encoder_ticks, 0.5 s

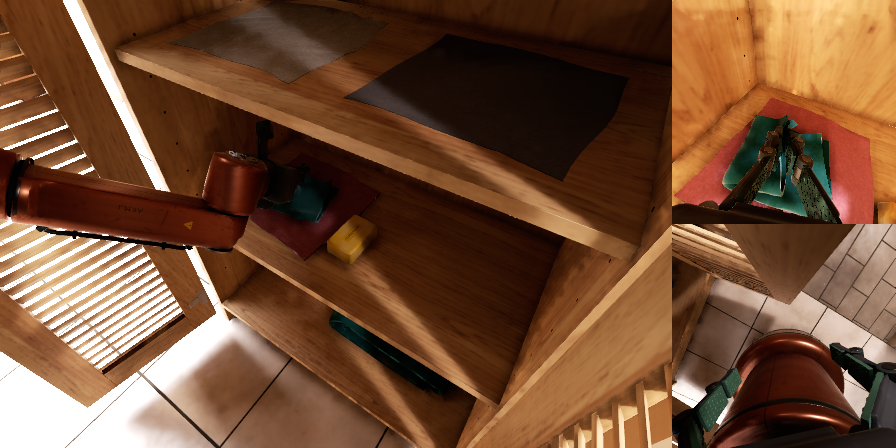R joints 0 15 -59 107 2 -91 60, 267 -54 20, 0 0 -100, 0 -100 0, 138. L joints -14 27 -3 79 -37 -48 -89, 355 691 51, 33 73 -60, 85 -51 -14, 7. Torso joints 297. Camera 346 69 550, 10 68 -73, 99 -17 -2
2051,2220,1381,3269,2070,1015,2730,138,1890,2358,2013,2951,1627,1504,1039,7,297

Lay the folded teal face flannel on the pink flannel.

2051,2220,1381,3268,2070,1015,2730,138,1879,2352,2023,2983,1609,1510,1064,7,297
